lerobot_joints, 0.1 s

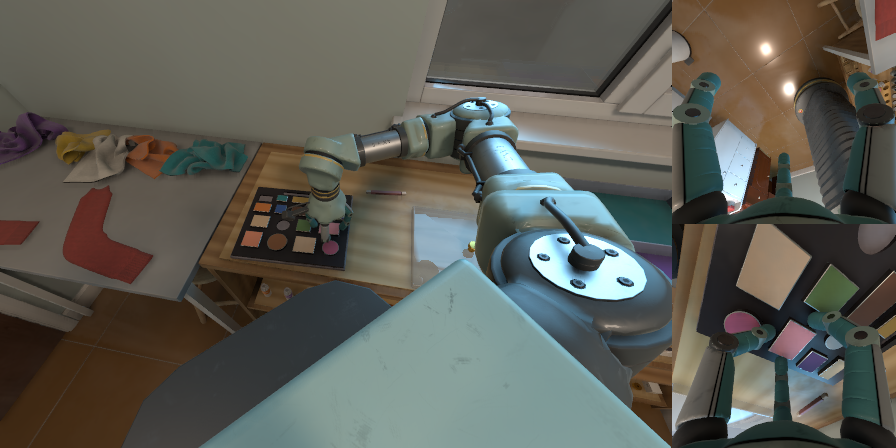R joints 71 50 -89 119 -141 103 -104, 414 -236 40, 2 -3 -100, 78 -63 3, 50, tips 0 -20 147, 38 16 147, -34 15 147. L joints 131 70 -111 86 -131 139 -83, 426 511 342, -1 0 -100, 70 -71 0, 142, tips 0 82 147, 71 -41 147, -71 -41 147. Torso joints 354. Base. Head -34 54. Camera 86 -40 599, 48 -33 -81, -56 -83 0
{"right_j1.pos": 70.7, "right_j2.pos": 50.3, "right_j3.pos": -88.6, "right_j4.pos": 118.9, "right_j5.pos": -141.0, "right_j6.pos": 102.8, "right_j7.pos": -103.5, "right_grip.pos": 35, "right_thumb_x.pos": 0.0, "right_thumb_y.pos": -20.1, "right_thumb_z.pos": 146.9, "right_index_x.pos": 38.1, "right_index_y.pos": 16.4, "right_index_z.pos": 147.2, "right_middle_x.pos": -34.0, "right_middle_y.pos": 15.1, "right_middle_z.pos": 146.9, "left_j1.pos": 130.7, "left_j2.pos": 70.1, "left_j3.pos": -111.3, "left_j4.pos": 85.8, "left_j5.pos": -130.7, "left_j6.pos": 138.7, "left_j7.pos": -83.2, "left_grip.pos": 100, "left_thumb_x.pos": 0.0, "left_thumb_y.pos": 82.0, "left_thumb_z.pos": 146.6, "left_index_x.pos": 71.1, "left_index_y.pos": -41.0, "left_index_z.pos": 146.5, "left_middle_x.pos": -71.1, "left_middle_y.pos": -41.0, "left_middle_z.pos": 146.5, "t1.pos": 354.2, "forward.pos": 0.0, "left.pos": 0.0, "turn_left.pos": 0.0, "pan.pos": -33.8, "tilt.pos": 54.2}

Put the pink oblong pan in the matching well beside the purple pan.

{"right_j1.pos": 70.5, "right_j2.pos": 50.2, "right_j3.pos": -88.7, "right_j4.pos": 118.8, "right_j5.pos": -140.8, "right_j6.pos": 102.8, "right_j7.pos": -103.6, "right_grip.pos": 40, "right_thumb_x.pos": 0.0, "right_thumb_y.pos": -22.7, "right_thumb_z.pos": 148.4, "right_index_x.pos": 38.2, "right_index_y.pos": 17.9, "right_index_z.pos": 144.6, "right_middle_x.pos": -40.5, "right_middle_y.pos": 22.7, "right_middle_z.pos": 146.5, "left_j1.pos": 130.8, "left_j2.pos": 70.1, "left_j3.pos": -111.3, "left_j4.pos": 85.8, "left_j5.pos": -130.7, "left_j6.pos": 138.7, "left_j7.pos": -83.2, "left_grip.pos": 100, "left_thumb_x.pos": 0.0, "left_thumb_y.pos": 82.0, "left_thumb_z.pos": 146.6, "left_index_x.pos": 71.1, "left_index_y.pos": -41.0, "left_index_z.pos": 146.5, "left_middle_x.pos": -71.1, "left_middle_y.pos": -41.0, "left_middle_z.pos": 146.5, "t1.pos": 354.1, "forward.pos": -0.2, "left.pos": 0.0, "turn_left.pos": 0.0, "pan.pos": -33.8, "tilt.pos": 54.2}
